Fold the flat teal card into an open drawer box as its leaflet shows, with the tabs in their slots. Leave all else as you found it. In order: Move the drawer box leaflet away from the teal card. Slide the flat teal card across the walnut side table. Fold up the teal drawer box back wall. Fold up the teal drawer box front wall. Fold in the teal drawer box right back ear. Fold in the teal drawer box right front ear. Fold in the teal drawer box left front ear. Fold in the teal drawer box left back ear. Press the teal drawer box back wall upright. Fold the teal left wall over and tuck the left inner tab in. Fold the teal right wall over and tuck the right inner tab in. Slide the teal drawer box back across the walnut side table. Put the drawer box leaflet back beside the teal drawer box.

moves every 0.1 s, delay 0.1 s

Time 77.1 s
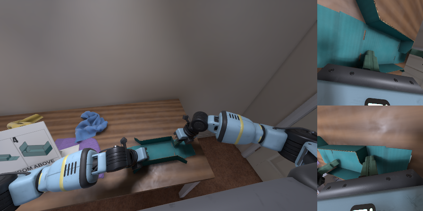C543 R523642323460592500588538529000e613580289 L485646306541583537585450516000e391593258

R477499499501509501500
R477505502e482506510
R478508507
R480508510
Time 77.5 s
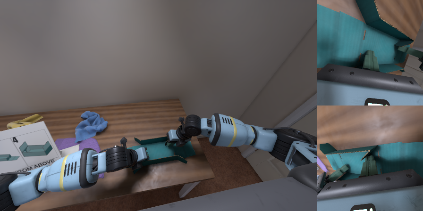C543 R513642323459591506590539520000e607583291 L485646306541583537585450516000e391593258

R488506508
hold
hold
hold
hold
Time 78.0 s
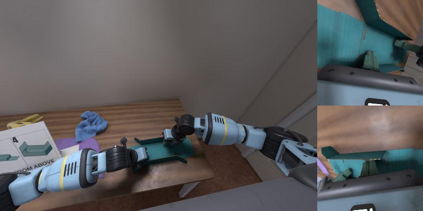C543 R508644325459591506590539520000e602584294 L485646306541583537585450516000e391593258

hold
R501501502
R501501503
hold
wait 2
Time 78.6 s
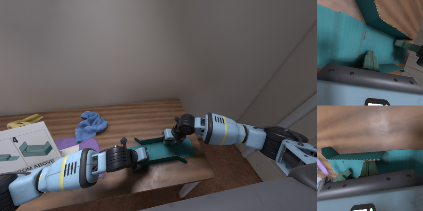C543 R509644325459591506590539520000e602584294 L485646306541583537585450516000e391593258

R516498493492499498500
R531494485484498497500
R531485481482497497500
R523478479484497497500
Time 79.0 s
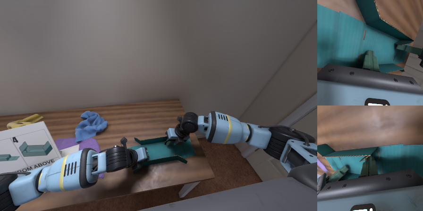C543 R515643322462592495591539517000e606582293 L485646306542583537585450516000e391593258

R515469475490498498500
R510465471
R507477470
R506494472e514494491
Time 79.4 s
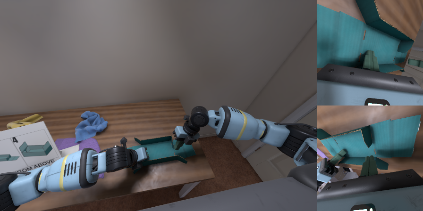C543 R523630311465592481591538514000e613576291 L485646306541583537585450516000e391593258

R506502473
R506506475
R507525480
R509540489
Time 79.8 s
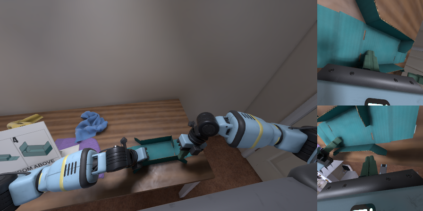C543 R525630299465592481591538514000e618575286 L485646306541583537585450516000e391593258

R516536507
R521521525
R515510530
R503504527
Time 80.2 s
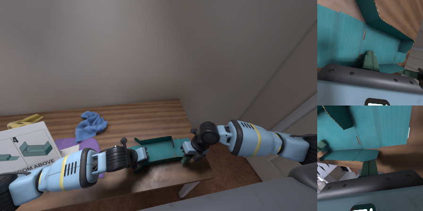C543 R532643301465591480591538514000e621578282 L485646307541583537585450516000e391593258

R494501524
R490501522e486501513
R485499517
R481496511
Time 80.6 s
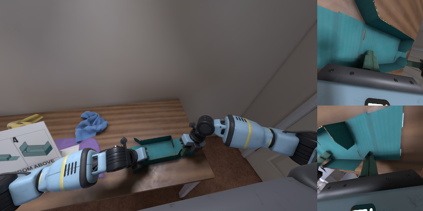C543 R530644311465591480591538514000e617579286 L485646307541583537585450516000e391593258

R478494504
R477495499
R478500495
R479504492
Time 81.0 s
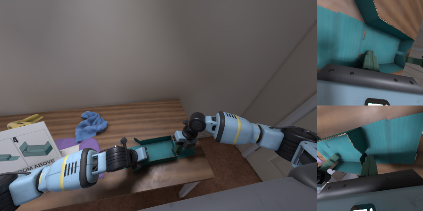C543 R522642312465591480591538514000e610581291 L485646307541583537585450516000e391593258

R481507488
R483508486
R491506490
hold
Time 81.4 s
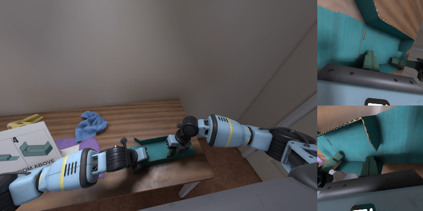C543 R513644307465591481591538514000e605584292 L485646307541583537585450516000e391593258

hold
R500499512507500500500
R497497523513500500500e500494504 L500512499498500501500
R492497524510501502500e496496506 L500501497495501502500
